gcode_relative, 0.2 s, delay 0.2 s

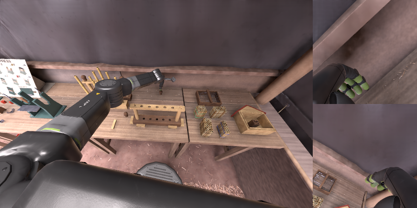R 412 -395 630, 1 0 -100, 100 0 1, 96, tips 15 -12 123, 21 106 124, 4 106 125, -13 107 122, -28 104 102. L 697 83 96, 10 0 -99, -99 1 -10, 49, tips 15 -15 124, 21 -79 126, 4 -79 125, -13 -79 121, -27 -81 109. Base. Head 10 52. Camera 67 11 672, 60 11 -79, 17 -98 0

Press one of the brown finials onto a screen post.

T2 G91 G1 X-1.5 Y-0.1 Z-22.0 A0.0 B0.0 C0.0 S49.5
